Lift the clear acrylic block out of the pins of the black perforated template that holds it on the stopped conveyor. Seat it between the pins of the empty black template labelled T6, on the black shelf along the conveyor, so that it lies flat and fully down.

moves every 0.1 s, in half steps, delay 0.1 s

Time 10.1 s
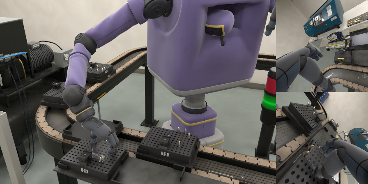C525 R467631419494599484592499460046t517508606i526570607m507570607e445564500 L596540418502600502463499593083t517511604i526408607m507408607e644535474

Rt500491500i500510500m500510500
Ri500510500m500511500
Rt500495500i500506500m500506500
Rt500499500i500501500m500501500
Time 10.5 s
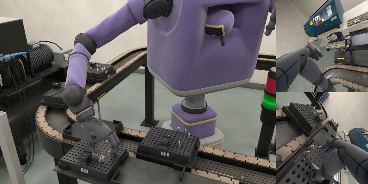C525 R467632419494599485591499460064t517500606i526580607m507580607e445564500 L596540418502600502463499593083t517511604i526408607m507408607e644535474

R501488502t500501500
R503472500
R502454503
R503440508e483468508
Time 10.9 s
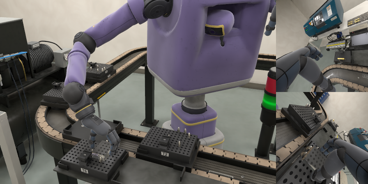C525 R467628419494599484591499460064t517500606i526580607m507580607e445563500 L596540418502600502463499593083t517511604i526408607m507408607e644535474

R503436510
R506438513
R508450517
R507464515
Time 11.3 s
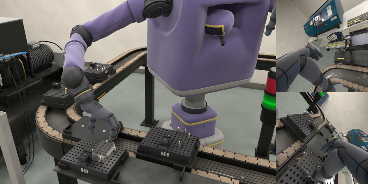C525 R468615421494599484592499460064t517500606i526580607m507580607e441557503 L596540418502600502463499593083t517511604i526408607m507408607e644535474

R504478512
hold
hold
hold
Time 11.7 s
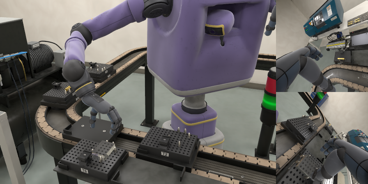C525 R468612422494599484591499460064t517500606i526580607m507580607e441555506 L596540418502600502463499593083t517511604i526408607m507408607e644535474

hold
hold
hold
hold
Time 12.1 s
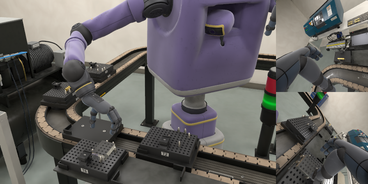C525 R468612422494599485591499460064t517500606i526580607m507580607e441555506 L596540418502600502463499593083t517511604i526408607m507408607e644535474

hold
hold
hold
hold
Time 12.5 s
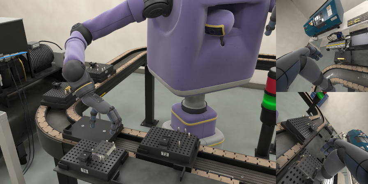C525 R468612422494599485591499460064t517500606i526580607m507580607e441555506 L596540418502600502463499593083t517511604i526408607m507408607e644535474

done
